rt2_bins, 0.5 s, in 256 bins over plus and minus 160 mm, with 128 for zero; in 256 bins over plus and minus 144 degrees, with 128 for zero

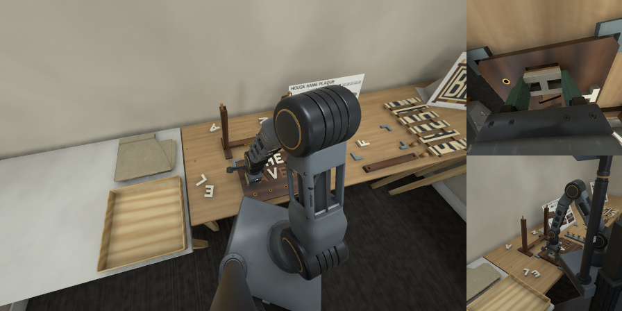R 299 184 800, 0 0 -100, 86 51 0, 55. Base. Head 17 60. Camera 4 185 1497, 48 14 -87, 28 -96 0

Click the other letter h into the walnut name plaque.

0 128 128 120 128 128 128 132 128 128 128 128 128
